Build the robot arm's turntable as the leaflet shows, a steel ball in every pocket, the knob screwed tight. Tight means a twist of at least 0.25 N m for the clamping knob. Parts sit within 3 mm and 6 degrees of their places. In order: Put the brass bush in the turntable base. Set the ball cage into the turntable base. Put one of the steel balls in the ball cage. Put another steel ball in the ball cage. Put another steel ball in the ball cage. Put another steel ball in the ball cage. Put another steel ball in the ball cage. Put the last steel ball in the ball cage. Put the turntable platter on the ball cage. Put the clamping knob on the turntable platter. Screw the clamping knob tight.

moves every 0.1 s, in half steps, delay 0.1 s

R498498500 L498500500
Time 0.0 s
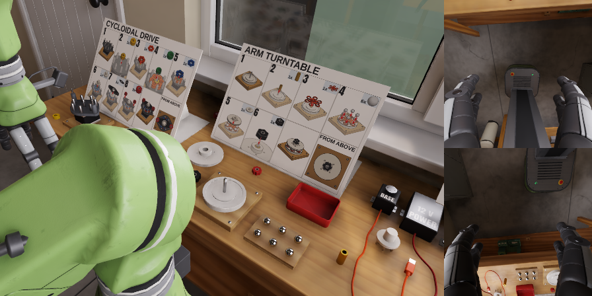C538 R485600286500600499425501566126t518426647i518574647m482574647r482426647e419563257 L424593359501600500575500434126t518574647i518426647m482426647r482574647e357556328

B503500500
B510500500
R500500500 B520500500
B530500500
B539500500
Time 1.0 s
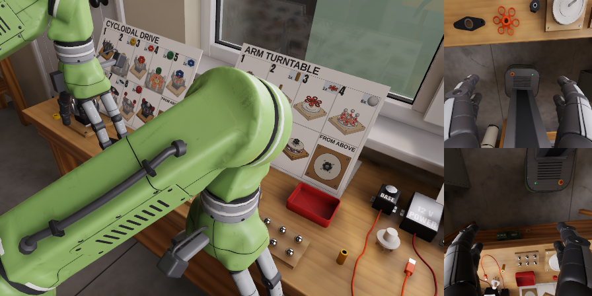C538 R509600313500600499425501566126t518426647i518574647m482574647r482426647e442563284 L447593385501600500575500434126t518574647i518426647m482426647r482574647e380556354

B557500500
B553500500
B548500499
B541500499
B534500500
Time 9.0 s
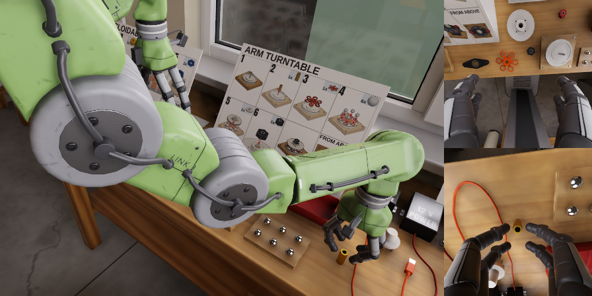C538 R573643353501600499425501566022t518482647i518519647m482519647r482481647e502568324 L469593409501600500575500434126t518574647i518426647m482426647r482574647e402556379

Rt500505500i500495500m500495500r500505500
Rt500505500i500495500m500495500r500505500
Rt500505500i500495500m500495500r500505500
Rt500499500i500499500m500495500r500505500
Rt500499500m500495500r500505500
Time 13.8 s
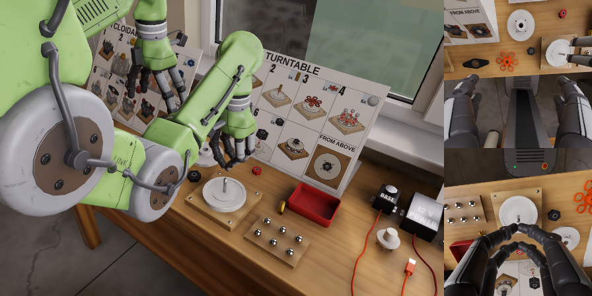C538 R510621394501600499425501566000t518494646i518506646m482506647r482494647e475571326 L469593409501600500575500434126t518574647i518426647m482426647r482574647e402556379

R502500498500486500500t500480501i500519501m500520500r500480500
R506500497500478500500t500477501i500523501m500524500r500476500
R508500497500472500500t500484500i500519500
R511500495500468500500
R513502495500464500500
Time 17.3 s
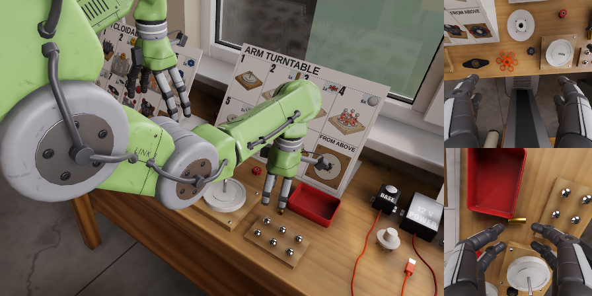C538 R539639386501600500466500406044t518470647i518530647m482531647r482470647e486569330 L469593409501600500575500434126t518574647i518426647m482426647r482574647e402556379

hold
hold
hold
R500500498
R500506498
R500512500500502500500
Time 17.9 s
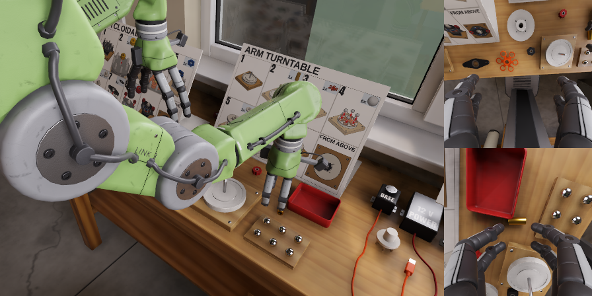C538 R539640386501600500466500406044t518470647i518530647m482531647r482470647e486569330 L469593409501600500575500434126t518574647i518426647m482426647r482574647e402556379

R500516502
R500520502500502500500
R500522502500502500500
R500520502
R500518502502502500500
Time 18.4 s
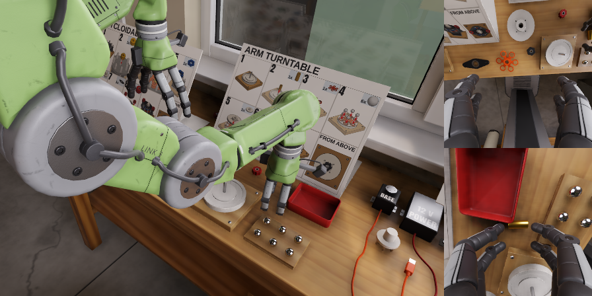C538 R540645387500600500464500407044t518470647i518530647m482531647r482470647e487569332 L469593409501600500575500434126t518574647i518426647m482426647r482574647e402556379

R500514500
R500510498
R500502502
R500500504
R500498504
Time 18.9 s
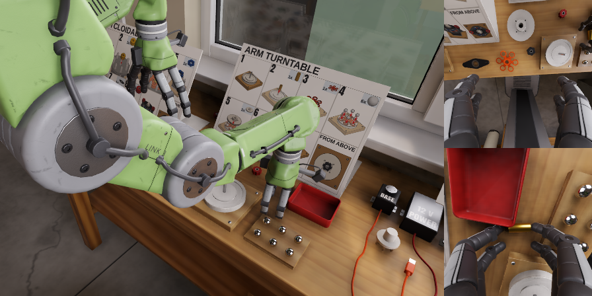C538 R540648388500600501463501407044t518470647i518530647m482530647r482470647e488570332 L469593409501600500575500434126t518574647i518426647m482426647r482574647e402556379

R500498502
R500496502
R500494502
R500490502
R500488502
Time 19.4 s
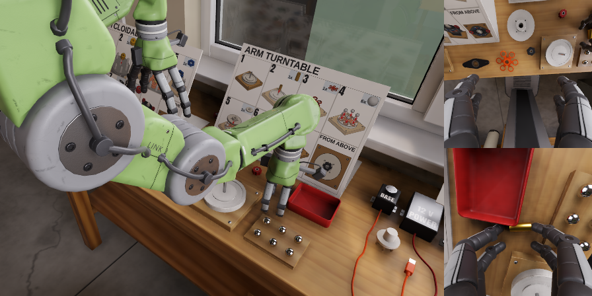C538 R540647388500600501463501407044t518470647i518530647m482530647r482470647e488569333 L469593409501600500575500434126t518574647i518426647m482426647r482574647e402556379

R500486504
R499486506
R501486506
R501486506
R501486506
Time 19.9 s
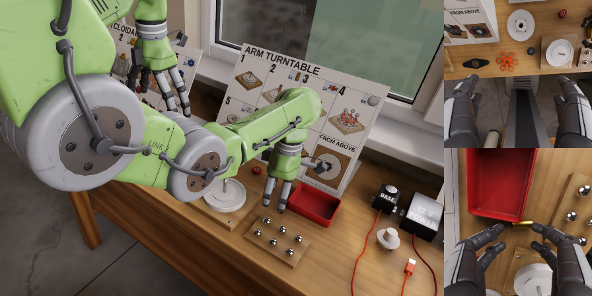C538 R541643390500600501463501407044t518470647i518530647m482530647r482470647e489568334 L469593409501600500575500434126t518574647i518426647m482426647r482574647e402556379

R503488508
R503490508
R503490508
R501490508
R501492508
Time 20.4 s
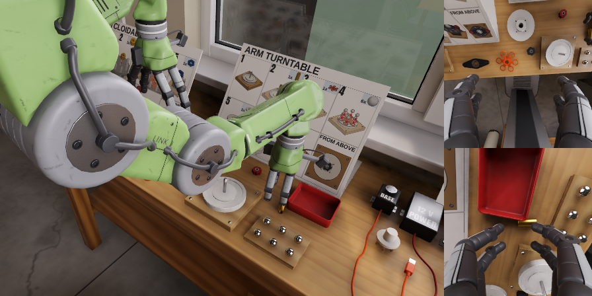C538 R542641392500600501463501407044t518470647i518530647m482530647r482470647e490567336 L469593409501600500575500434126t518574647i518426647m482426647r482574647e402556379

hold
hold
hold
R498500498
R497502494
R495504489
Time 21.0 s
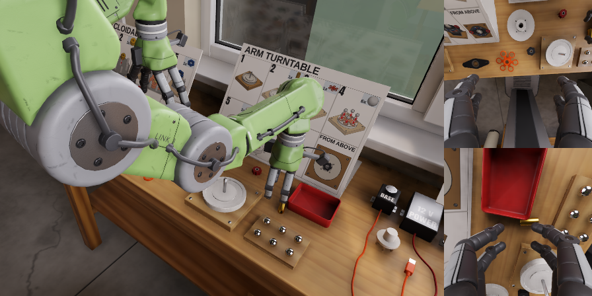C538 R542641393500600501463501407044t518470647i518530647m482530647r482470647e490567336 L469593409501600500575500434126t518574647i518426647m482426647r482574647e402556379

R493506487
R492510483
R492512481
R494514483
R496516485
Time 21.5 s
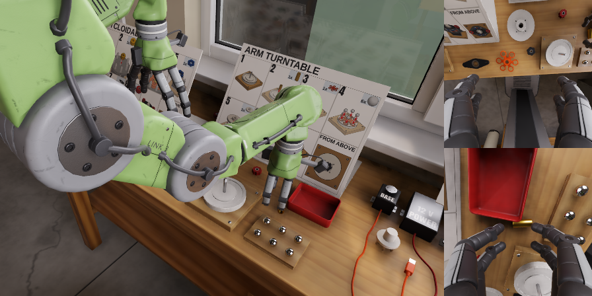C538 R540644389500600501463501407044t518470647i518530647m482530647r482470647e488569333 L469593409501600500575500434126t518574647i518426647m482426647r482574647e402556379

R497516492
R498516496
R500512500
R498508502
R498502502
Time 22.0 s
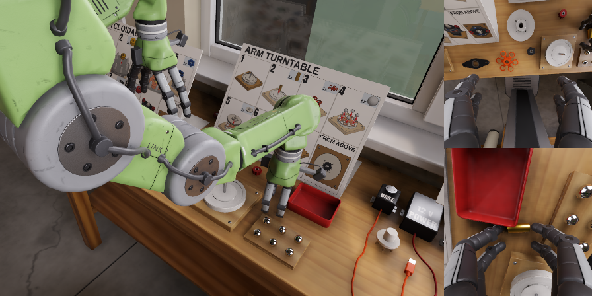C538 R540648388500600501463501407044t518470647i518530647m482530647r482470647e488569333 L469593409501600500575500434126t518574647i518426647m482426647r482574647e402556379

R500500502
R500498502
R500498504
hold
R500496502
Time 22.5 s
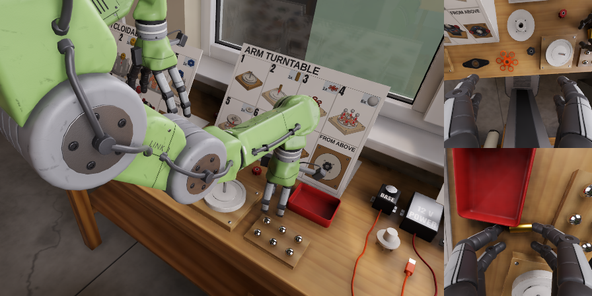C538 R541648389500600501463501407044t518470647i518530647m482531647r482470647e489569334 L469593409501600500575500434126t518574647i518426647m482426647r482574647e402556379

R500494502
R500492502
R500492502
R500494502
hold
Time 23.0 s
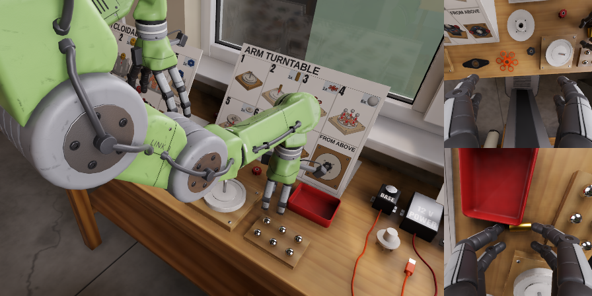C538 R541647390500600501463501407044t518470647i518530647m482531647r482470647e489569334 L469593409501600500575500434126t518574647i518426647m482426647r482574647e402556379

hold
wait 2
R498500496500496498500
R497502494498494498500
R495504493498494500500
R495504493
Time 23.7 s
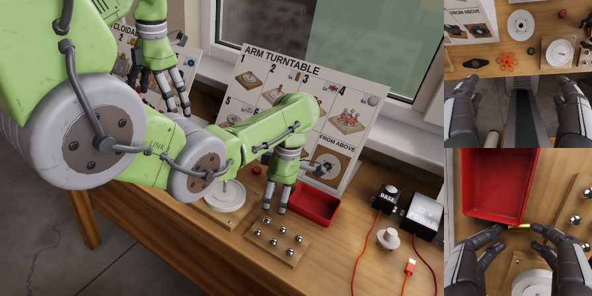C538 R541647389501600500466500406044t518470647i518530647m482531647r482470647e489569334 L469593409501600500575500434126t518574647i518426647m482426647r482574647e402556379

hold
R498500498
Rt500503500i500497500m500497500r500503500
Rt500505500i500495500m500494500r500506500
Rt500505500i500495500
Rt500505500i500495500m500494500r500506500
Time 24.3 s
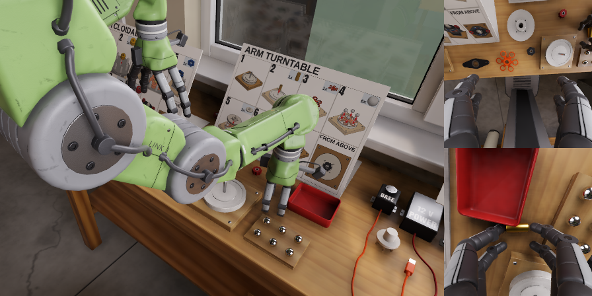C538 R540648388501600500467500406036t518474647i518526647m482526647r482474647e489569333 L469593409501600500575500434126t518574647i518426647m482426647r482574647e402556379

Rt500501499i500498499m500497499r500503499
Rt500504499i500494499m500494498r500506498
hold
hold
R498496500r500502500
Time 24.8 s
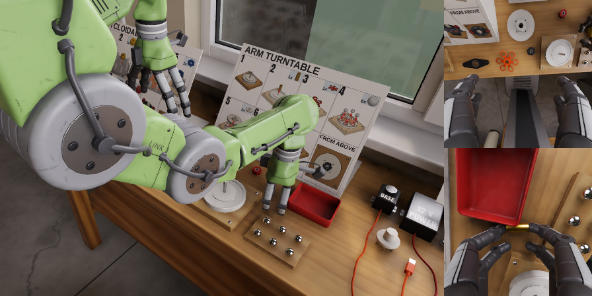C538 R540648388501600500467500406031t518476646i518524646m482520645r482481645e489569333 L469593409501600500575500434126t518574647i518426647m482426647r482574647e402556379

R498494500t500504499m500499500
R498488500m500499500
R498484500i500495499r500501500
R498480500500502502500
R496476502500504504500
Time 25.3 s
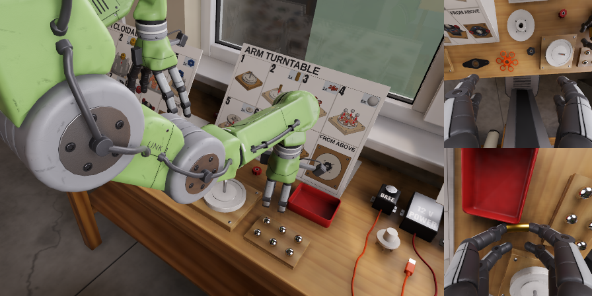C538 R540645389500600500466500406030t518477646i518523646m482519645r482482645e488569333 L469593409501600500575500434126t518574647i518426647m482426647r482574647e402556379

R495474505497510510500
R493476509492514517500
R490480515491516521500
R485484520491518523500
R481492524491518523500
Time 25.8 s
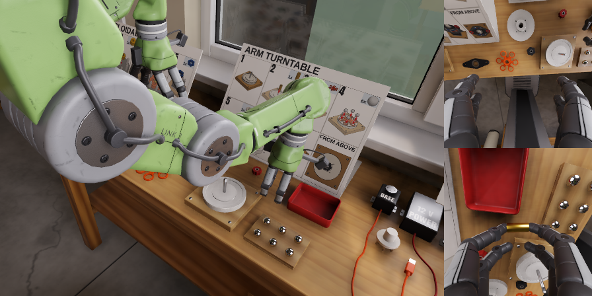C538 R538640392485599495456489411030t518477646i518523646m482518645r482482645e495564340 L469593409501600500575500434126t518574647i518426647m482426647r482574647e402556379

R481494526491518521500
R481498526491518521500
R481498524491518521500
R481500522491518521500
R483502522494516519500
